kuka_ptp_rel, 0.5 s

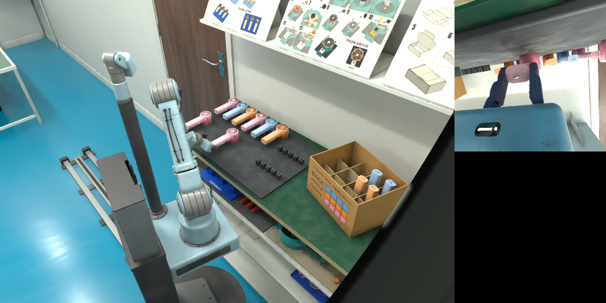R joints -84 32 -10 131 -115 48 148, 303 397 49, 77 16 -61, -21 98 0, 35. Torso joints 449. Base. Camera -178 -881 1085, 32 71 -63, 89 -46 -7

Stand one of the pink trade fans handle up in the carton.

PTP_REL {A1 2.91, A2 -8.23, A3 1.21, A4 -3.00, A5 17.71, A6 -6.70, A7 -19.46}
GRIP(1.1)
